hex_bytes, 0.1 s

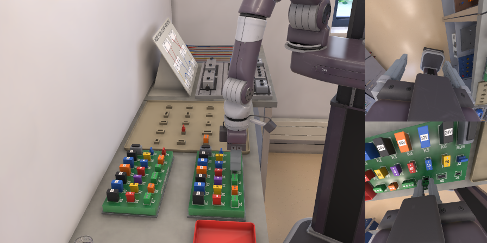R 126 583 847, 0 100 0, 12 0 99, 16. L 419 450 539, 0 100 0, -81 0 59, 94. Base. Camera 644, -2 46 89, 100 4 0

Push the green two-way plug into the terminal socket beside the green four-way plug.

8077FC83F800800800FF8800800800800800800000800800800
